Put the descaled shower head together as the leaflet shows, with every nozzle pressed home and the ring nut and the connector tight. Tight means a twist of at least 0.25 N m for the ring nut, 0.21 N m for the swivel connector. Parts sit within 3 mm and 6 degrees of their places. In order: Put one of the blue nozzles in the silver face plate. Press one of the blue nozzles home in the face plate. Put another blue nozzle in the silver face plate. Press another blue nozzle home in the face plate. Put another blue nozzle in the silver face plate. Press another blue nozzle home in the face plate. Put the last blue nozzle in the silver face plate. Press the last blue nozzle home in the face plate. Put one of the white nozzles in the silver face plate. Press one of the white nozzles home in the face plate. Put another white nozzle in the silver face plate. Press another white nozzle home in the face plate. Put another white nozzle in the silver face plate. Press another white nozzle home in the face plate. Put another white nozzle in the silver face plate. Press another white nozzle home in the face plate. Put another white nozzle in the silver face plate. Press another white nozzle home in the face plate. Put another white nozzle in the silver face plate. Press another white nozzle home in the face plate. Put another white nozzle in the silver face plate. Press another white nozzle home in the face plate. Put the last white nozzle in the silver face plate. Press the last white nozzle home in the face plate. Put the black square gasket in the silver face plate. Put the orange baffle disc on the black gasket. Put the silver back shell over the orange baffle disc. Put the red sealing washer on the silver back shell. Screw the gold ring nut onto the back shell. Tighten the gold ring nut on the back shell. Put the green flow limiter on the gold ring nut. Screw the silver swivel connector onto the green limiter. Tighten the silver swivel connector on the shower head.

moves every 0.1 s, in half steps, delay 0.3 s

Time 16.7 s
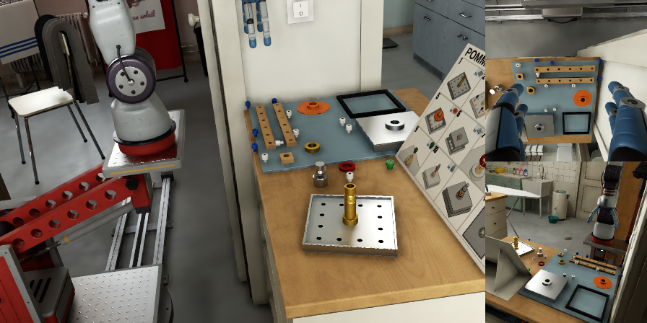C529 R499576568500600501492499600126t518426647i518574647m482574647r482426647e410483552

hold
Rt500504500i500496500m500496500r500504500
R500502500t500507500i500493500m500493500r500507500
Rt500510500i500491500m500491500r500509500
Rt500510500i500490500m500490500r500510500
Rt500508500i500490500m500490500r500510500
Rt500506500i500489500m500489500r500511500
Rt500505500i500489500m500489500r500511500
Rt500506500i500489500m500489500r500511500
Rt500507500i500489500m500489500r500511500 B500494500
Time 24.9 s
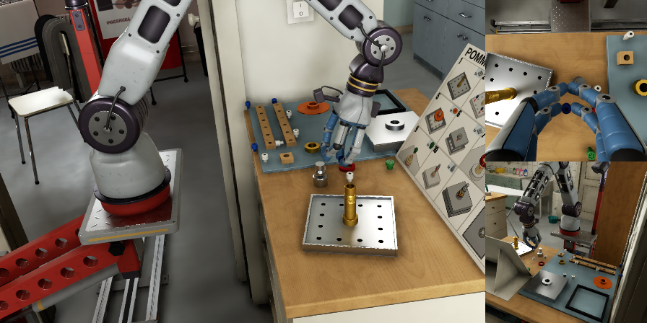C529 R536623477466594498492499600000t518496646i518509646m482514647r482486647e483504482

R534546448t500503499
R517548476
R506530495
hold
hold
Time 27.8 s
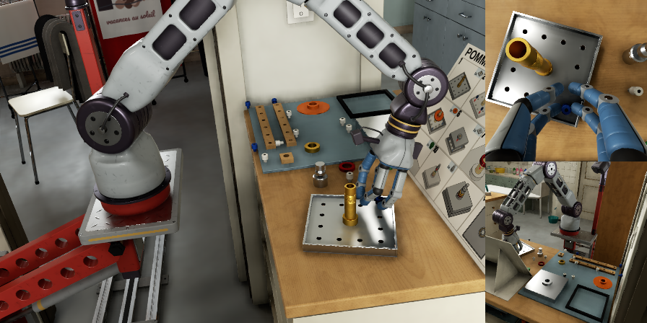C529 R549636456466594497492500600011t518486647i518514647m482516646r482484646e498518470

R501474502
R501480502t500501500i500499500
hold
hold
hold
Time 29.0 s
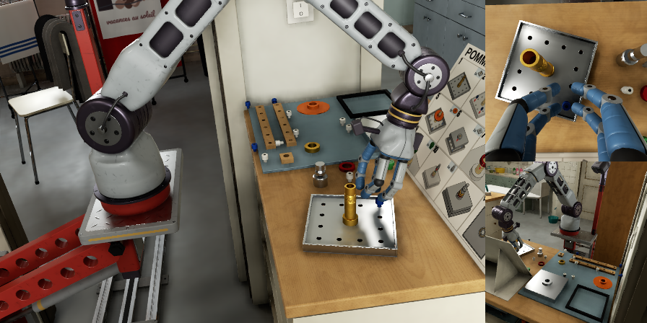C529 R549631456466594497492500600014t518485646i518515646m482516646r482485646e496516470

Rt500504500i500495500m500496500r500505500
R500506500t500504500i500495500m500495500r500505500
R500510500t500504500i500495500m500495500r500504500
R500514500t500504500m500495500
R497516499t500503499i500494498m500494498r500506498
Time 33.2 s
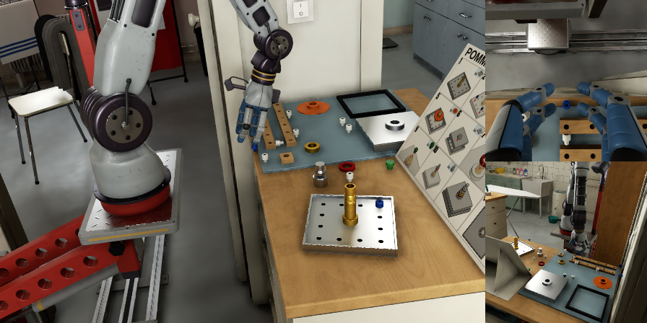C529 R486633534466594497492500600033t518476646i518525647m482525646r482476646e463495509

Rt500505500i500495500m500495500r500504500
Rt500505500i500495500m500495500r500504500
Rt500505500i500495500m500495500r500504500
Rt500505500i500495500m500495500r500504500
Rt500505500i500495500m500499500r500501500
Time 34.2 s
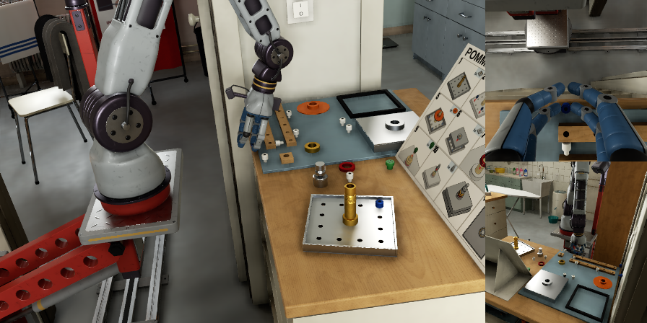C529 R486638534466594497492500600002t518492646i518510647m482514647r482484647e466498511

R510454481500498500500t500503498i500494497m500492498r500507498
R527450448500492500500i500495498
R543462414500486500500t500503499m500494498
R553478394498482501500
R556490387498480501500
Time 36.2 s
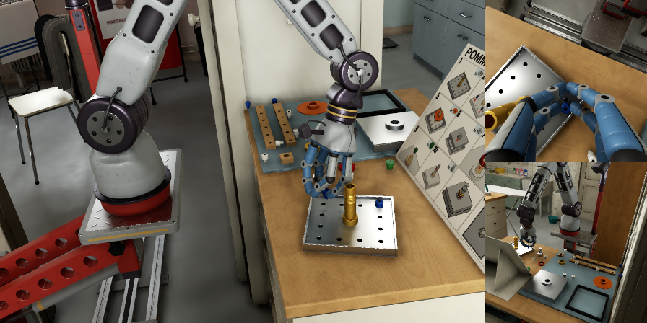C529 R524632461470594483451500587000t518494646i518507646m482513647r482485646e480502478

Rt500502499
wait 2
R492504497
R487508496
R489510497
R496510497
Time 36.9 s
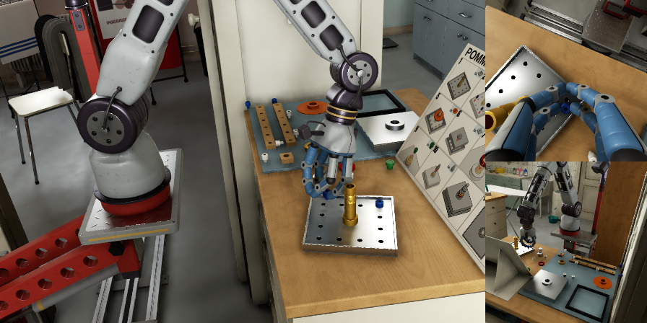C529 R524632461470594483450500587000t518494646i518507646m482513647r482485646e481502478

R499508498
R500508500
R498508501
R500506500
R500504500
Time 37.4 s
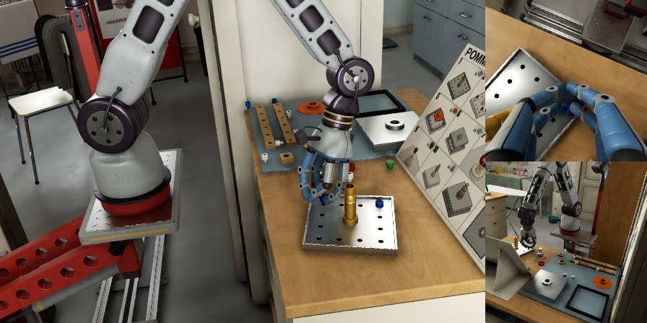C529 R522634461470594483451500587000t518494646i518507646m482513647r482485646e481503477

Rt500502499
hold
hold
Rt500501499i500498499m500495498r500505499
R500504500t500495500i500504500m500499499r500502499
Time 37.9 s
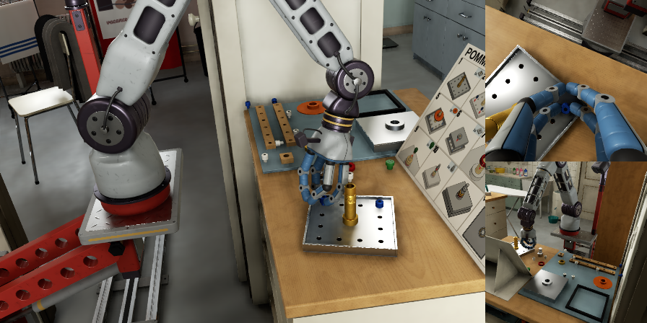C529 R522636461470594483450500587000t518494646i518507646m482513647r482485646e482503477

R500504500501500502500t500489501i500511501m500504500r500498500
R500502500t500488501i500512501m500506500r500497500
R500492500r500497500
R500484500i500504500
R500476500m500501500
R500474500t500501500
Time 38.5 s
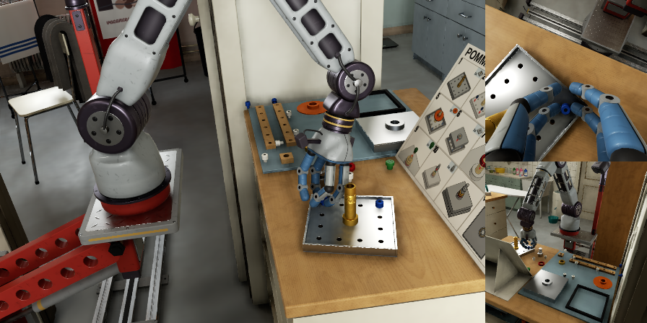C529 R522636461470594483451500587015t518484647i518515647m482516646r482483646e482503477

R500482500t500501500i500499500
R502494499
hold
R500500500
hold
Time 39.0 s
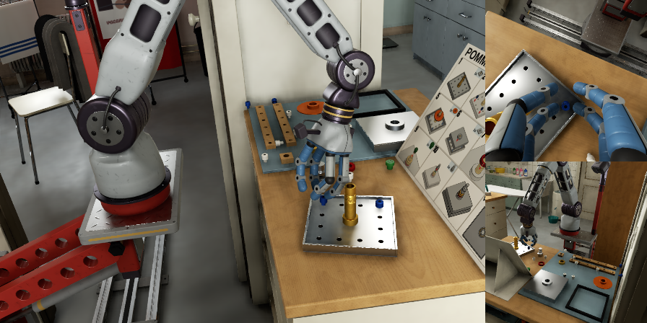C529 R522631461470594483450500587022t518482647i518519647m482519647r482481646e479501477

hold
hold
hold
R501500502
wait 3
R499500498t500504500i500496500m500497500r500503500
R498500496t500505500i500495500m500495500r500504500
Rt500505500i500494500r500504500
Rt500505500i500494500m500495500r500505500
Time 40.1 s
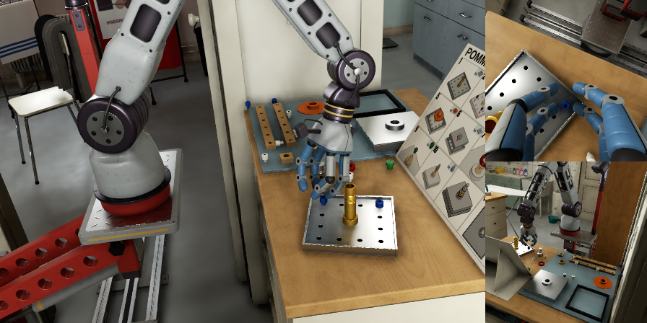C529 R522631461470594483450500587020t518482647i518518647m482519647r482481646e479501477

Rt500505500i500494500m500495500r500505500
R500502500t500505500i500494500m500495500r500505500
Rt500505500i500494500m500495500r500505500
R500502500t500505500m500495500r500505500
R500506500m500495500r500505500
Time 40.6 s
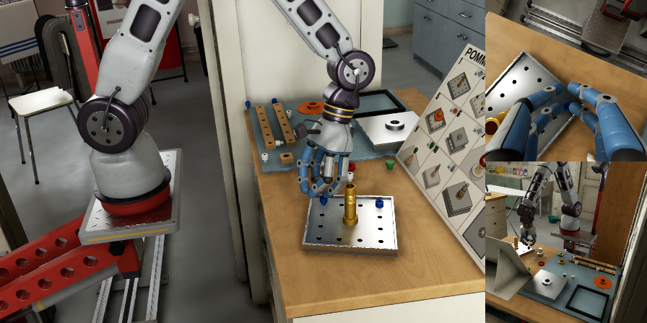C529 R522631460470594483450500587003t518490647i518509647m482511647r482488646e479501477

R500510500t500502499i500496498m500498499r500501499
R498512501t500506497i500491496m500494497r500505497
R497514499r500506498
R496518497i500492497
R496520497500500500500t500505498r500505499
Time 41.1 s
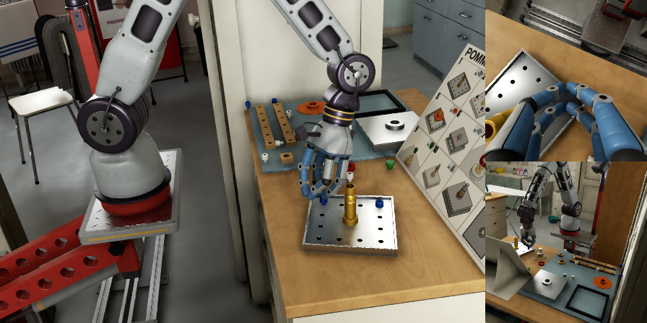C529 R522632460470594483451500587000t518494647i518507647m482506646r482492646e480502477

hold
Ri500493497m500495499
Rr500503499
Rt500504498m500496499
Ri500494497
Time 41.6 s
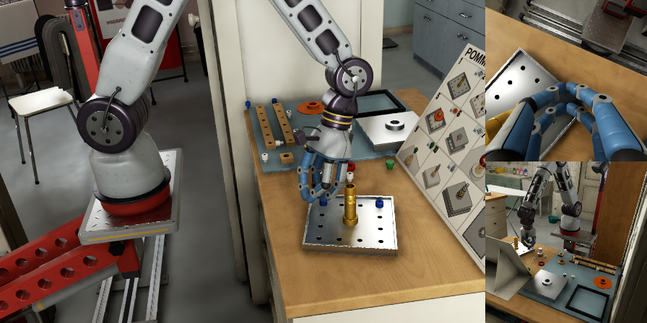C529 R521634460470594483450500587000t518494647i518506647m482506646r482494646e480502477

R499502498t500498499i500500498m500502500r500497500
R498490501t500488499i500511499m500512501r500488501
R495472516t500482500i500518500m500518501r500482501
R489458540498502501500i500517501m500516501
R481464575497512506500
R476478605495522512500i500504500
R473488622493532517500m500501500
R472492627491540522500m500499500
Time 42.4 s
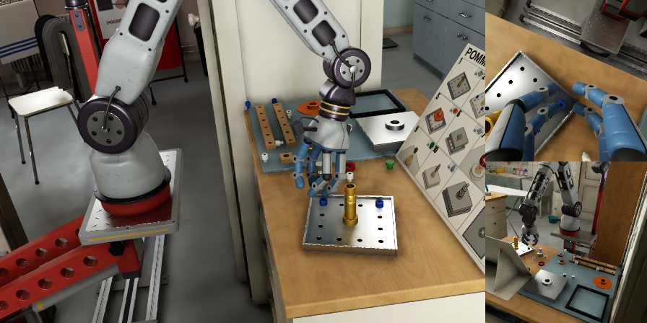C529 R520629464470594483451500587027t518478647i518521647m482521646r482479646e476499479

R472498627494546528500t500501500i500499500m500499500
R473498627498550530500r500501500
R473498627499554532500
R474498628502558535500
R473498627506562537500
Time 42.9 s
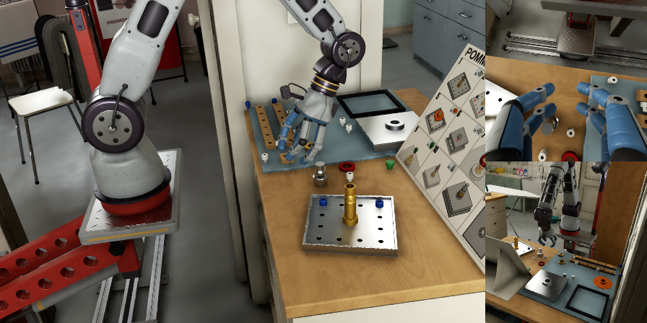C529 R512625496450586489479501598033t518476647i518524647m482524647r482475647e480502492

R475498626510564537500
R475500626514564536500
R472500625519564533500
R470500624523564531500
R470500624524562528500
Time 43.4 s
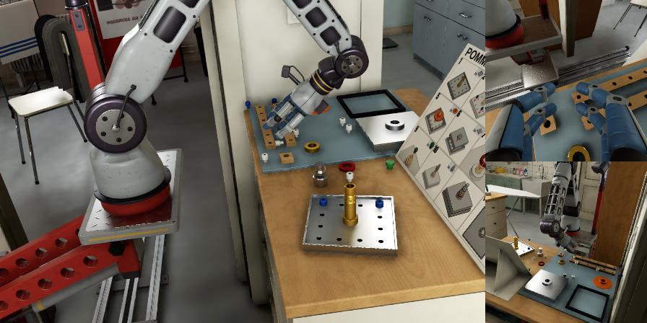C529 R504624530429566523531500595031t518476647i518524647m482524647r482476647e489510501

R469500627526558525500
R468500625526556520500
R466500626523550515500
R465502624522542511500
R469508613515530508500
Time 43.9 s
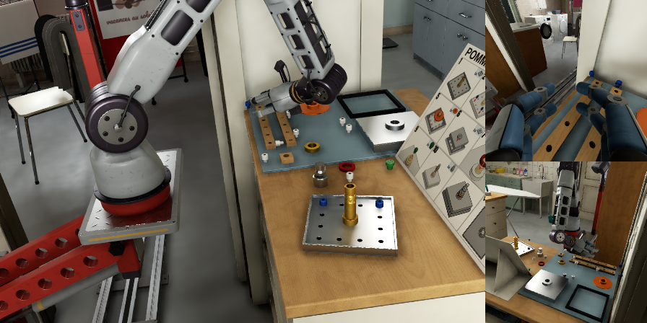C529 R496623565440538570576500565031t518476647i518524647m482524647r482476647e492515507

R474516597509518504500
R482526570505510502500
R491530543
R497522520
hold
